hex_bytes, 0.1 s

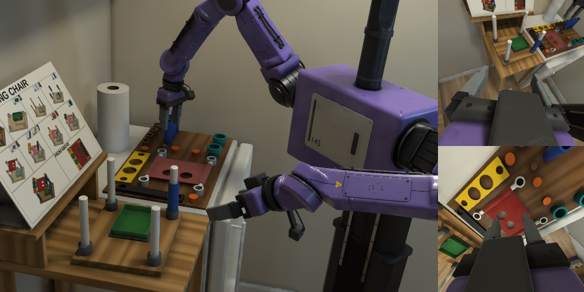R -110 713 1605, -4 100 2, 60 1 80, 50. L 68 595 940, -61 57 55, 67 0 75, 94. Base. Camera 1735, 3 44 90, 100 -7 0

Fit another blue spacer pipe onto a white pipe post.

8DA8BB8397F480C8A678B800800800800800800000800800800
